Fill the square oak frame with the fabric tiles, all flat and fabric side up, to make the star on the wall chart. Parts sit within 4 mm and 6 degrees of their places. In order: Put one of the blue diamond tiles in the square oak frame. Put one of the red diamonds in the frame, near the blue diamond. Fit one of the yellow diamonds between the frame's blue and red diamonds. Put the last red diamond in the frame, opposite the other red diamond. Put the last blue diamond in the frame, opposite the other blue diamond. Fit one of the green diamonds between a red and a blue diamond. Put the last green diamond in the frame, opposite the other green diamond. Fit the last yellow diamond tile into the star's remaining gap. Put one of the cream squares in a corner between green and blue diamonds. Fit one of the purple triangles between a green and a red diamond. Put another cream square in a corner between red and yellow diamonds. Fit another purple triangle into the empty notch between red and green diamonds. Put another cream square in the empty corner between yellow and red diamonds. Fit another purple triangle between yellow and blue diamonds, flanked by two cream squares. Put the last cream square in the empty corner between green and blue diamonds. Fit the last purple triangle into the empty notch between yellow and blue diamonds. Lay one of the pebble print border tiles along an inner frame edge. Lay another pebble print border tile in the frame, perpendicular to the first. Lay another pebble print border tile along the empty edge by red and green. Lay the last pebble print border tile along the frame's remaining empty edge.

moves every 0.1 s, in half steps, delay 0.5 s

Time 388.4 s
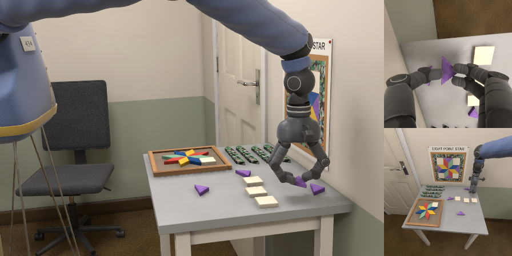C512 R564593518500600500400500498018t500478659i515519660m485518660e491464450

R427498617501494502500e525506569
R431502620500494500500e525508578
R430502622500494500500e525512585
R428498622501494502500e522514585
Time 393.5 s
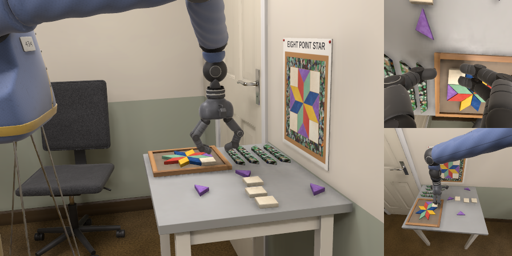C512 R519593576500600500401500484045t500465659i515533660m485533660e501465479

R545500383
R543506391
R533508413499502498500
R518510448e485504471
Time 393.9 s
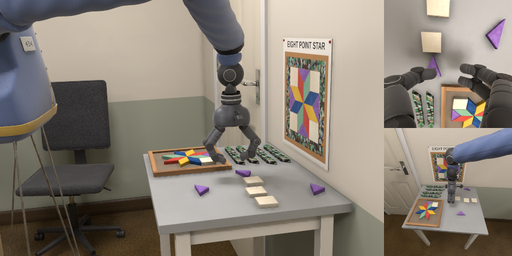C512 R529593551500600501401500485045t500465659i515533660m485533660e494463458

R506508475
R501504495
hold
hold
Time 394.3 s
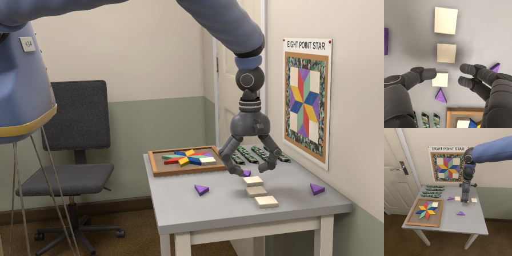C512 R538595527499600501401500486045t500465659i515533660m485533660e487464443

R497498502
hold
hold
R499512503
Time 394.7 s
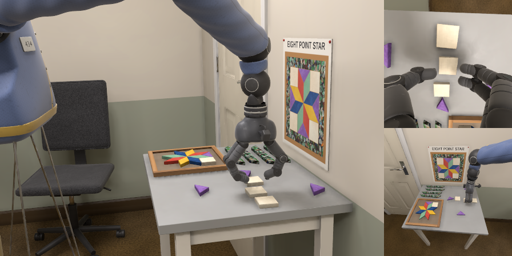C512 R539597524500600500401500487045t500465659i515533660m485533660e486464441

R498526501
R498530501
R498526501
R498520501
R498512501
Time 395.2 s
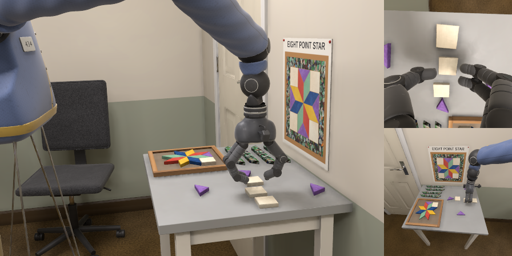C512 R539597524500600500401500487045t500465659i515533660m485533660e487465441

R498506501
hold
hold
hold
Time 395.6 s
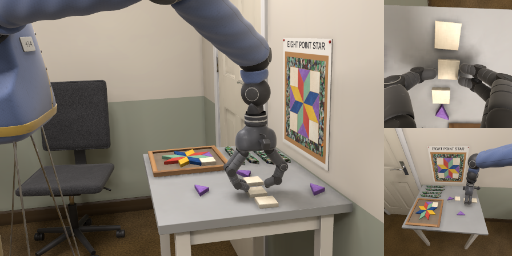C512 R539604524500600500401500487045t500465659i515533660m485533660e487469442

Rt500503500i500495500m500495500
hold
R497494502t500498501i500495500m500499500
R497490502t500501499i500498499m500498499
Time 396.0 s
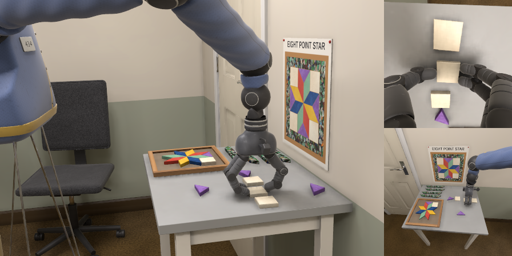C512 R539605524500600500401500487045t500465659i515533660m485533660e487470442

R497478502t500504498i500498499m500497499
R496460500i500498499
R490450506t500504499i500496499m500496500
R482448517t500504499i500494498m500497499e499472505
R464460537t500505499i500493498m500497499
R440476563500498500500
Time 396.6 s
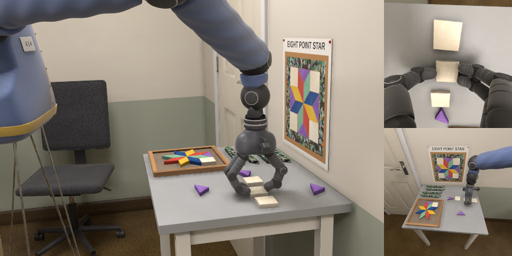C512 R539604524500600500401500487041t500466659i515529660m485530660e487469442

R422488581m500498500
R414496586498498501500t500505498i500492497
R412498587e527502554
R410498592
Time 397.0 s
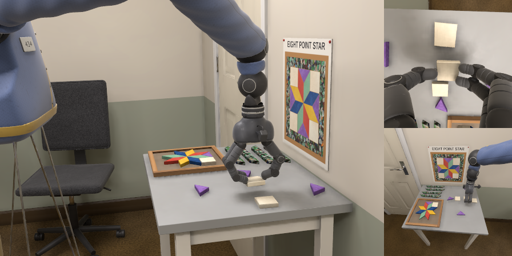C512 R536594526501600500401501487039t500467658i515530660m485526659e486463442

R409496591501498502500
R408496584
R408496584e526508571
R409500586e527508581
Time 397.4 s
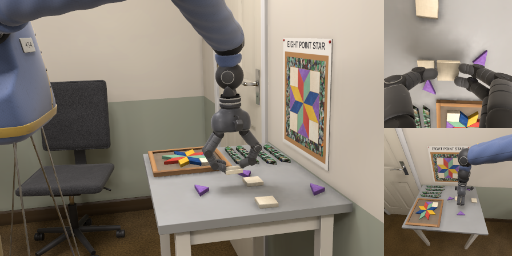C512 R520593543501600500401501485037t500468659i515531661m485524659e491463451

R415502588500498500500e526514587
R419506583e523518582
R432508566501498502500e516520570
R455510543e509520543
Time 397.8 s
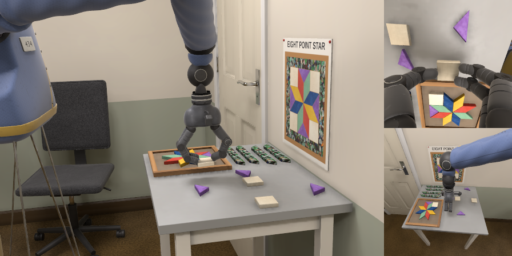C512 R500592562501600500401501485037t500468659i515531661m485524659e497464466

R477510520e504518519
R491508508e501512506
R497504502
R498502501
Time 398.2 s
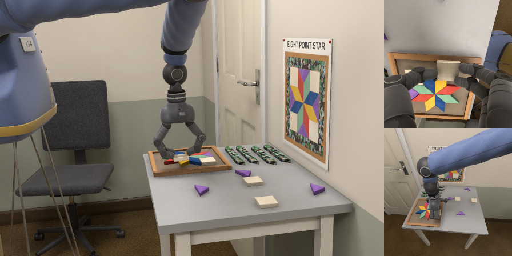C512 R482594580501600500401501484037t500468659i515531661m485524659e502466485

hold
hold
R499506503500504500500
R499514503500506500500
